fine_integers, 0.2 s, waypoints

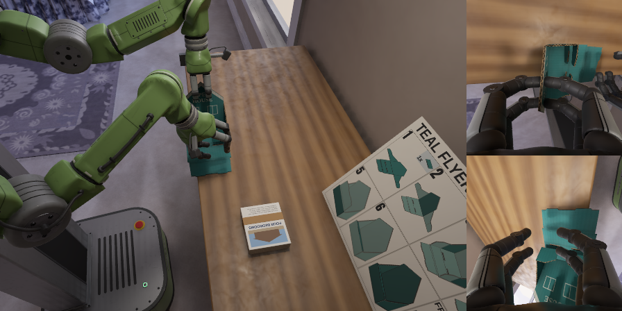R 474 -8 825, 44 10 -89, -89 21 -41, 40, tips 19 -28 146, 18 28 146, -18 28 146, -18 -28 146. L 476 163 861, -2 -16 -99, -13 -98 16, 0, tips 19 5 128, 18 -9 129, -18 -9 129, -18 6 127. Base. Camera 369 -500 1406, 19 60 -78, 96 -28 1
47391,-838,82465,-17230,20946,-2874,3995,1869,-2801,14638,1842,2793,14625,-1842,2787,14624,-1842,-2779,14650,47577,16292,86066,29730,-2026,-93,0,1877,523,12848,1842,-912,12905,-1842,-873,12893,-1842,620,12693,0,0,0

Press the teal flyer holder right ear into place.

45663,-1817,82244,-16853,20811,-3802,4015,1869,-2809,14636,1842,2811,14623,-1842,2798,14612,-1842,-2756,14656,47493,16251,85649,29759,-2008,-137,0,1814,-865,11589,1742,1101,11685,-1942,1226,11288,-1942,-979,11779,-1,-2,0
